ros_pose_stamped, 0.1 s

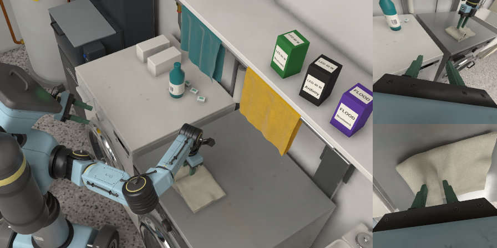R 173 -607 60, 0 0 -100, -70 -71 0, 39. L 270 -170 147, 17 -88 -45, -99 -15 -7, 58. Camera -727 -746 1422, 63 11 -77, 21 -98 3
right_pose: {position: {x: 0.1726, y: -0.6069, z: 0.0605}, orientation: {x: 0.925, y: -0.381, z: 0.001, w: 0.001}}
right_gripper: {position: 0.0388}
left_pose: {position: {x: 0.2702, y: -0.1700, z: 0.1474}, orientation: {x: 0.633, y: -0.568, z: 0.417, w: 0.320}}
left_gripper: {position: 0.0583}

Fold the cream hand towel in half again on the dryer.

right_pose: {position: {x: 0.1579, y: -0.5970, z: 0.0690}, orientation: {x: 0.925, y: -0.380, z: 0.000, w: 0.001}}
right_gripper: {position: 0.0423}
left_pose: {position: {x: 0.2699, y: -0.1700, z: 0.1473}, orientation: {x: 0.633, y: -0.568, z: 0.417, w: 0.320}}
